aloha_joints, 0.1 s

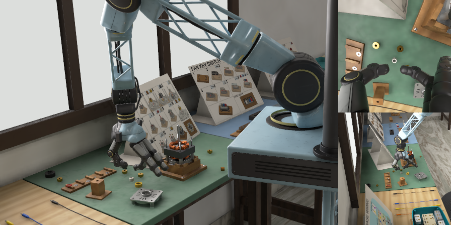R joints -17 54 -38 111 58 36 121, 656 -130 848, 0 0 -100, -100 1 0, 25, tips 0 -25 158, 30 119 162, 0 23 160, -30 124 157. Torso joints 580. Base. Camera -184 1257 1524, 42 -86 -29, -90 -42 -6
[-0.304, 0.950, -0.667, 1.934, 1.009, 0.635, 2.120, 0.17, 0.000, -0.025, 0.158, 0.030, 0.119, 0.162, 0.000, 0.023, 0.160, -0.030, 0.124, 0.157, 0.580, 0.000, 0.000, 0.000]

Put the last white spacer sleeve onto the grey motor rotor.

[-0.298, 0.957, -0.660, 1.931, 1.015, 0.630, 2.114, 0.17, 0.000, -0.025, 0.157, 0.030, 0.124, 0.157, 0.000, 0.024, 0.160, -0.030, 0.124, 0.157, 0.580, 0.000, 0.000, 0.000]
